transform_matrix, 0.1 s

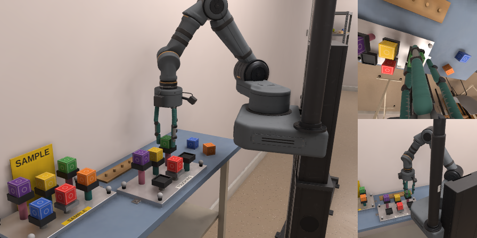R 406 48 113, 0 1 -100, 72 -70 -1, 57. Base. Camera 46 1133 543, 27 -92 -29, -96 -28 0
matrix: 0.696 0.718 0.000 0.406 0.718 -0.696 0.009 0.048 0.007 -0.006 -1.000 0.113; gripper: 0.057
base: 0.000 0.000 0.000

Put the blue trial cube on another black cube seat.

matrix: 0.696 0.718 0.000 0.406 0.718 -0.696 0.009 0.048 0.007 -0.006 -1.000 0.124
